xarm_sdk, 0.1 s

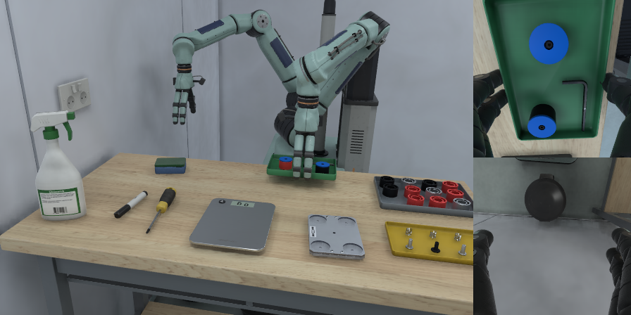R 527 70 70, 0 0 -100, 0 100 0, 152, tips 0 -92 177, 15 90 178, -15 90 178. L 10 496 54, 0 0 -100, 0 -100 0, 124, tips 0 76 176, 15 -70 178, -15 -70 178. Camera -28 1621 496, 20 -91 -36, -98 -21 0
right.set_servo_cartesian([527.0, 70.5, 70.0, -180.0, 0.0, 180.0])
right.set_gripper_position(850)
right.move_thumb(0.0, -91.8, 176.7)
right.move_index(15.2, 90.1, 178.2)
right.move_middle(-15.2, 90.1, 178.2)
left.set_servo_cartesian([9.6, 496.1, 54.4, -179.8, -0.2, 0.1])
left.set_gripper_position(692)
left.move_thumb(0.0, 76.1, 176.5)
left.move_index(15.2, -70.3, 178.0)
left.move_middle(-15.2, -70.4, 178.0)

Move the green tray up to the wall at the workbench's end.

right.set_servo_cartesian([526.9, 70.3, 70.2, -180.0, 0.0, 180.0])
left.set_servo_cartesian([12.3, 497.8, 64.3, -179.9, -0.1, 0.1])
left.set_gripper_position(609)
left.move_thumb(0.0, 52.6, 178.1)
left.move_index(15.2, -51.7, 179.0)
left.move_middle(-15.2, -51.7, 178.9)
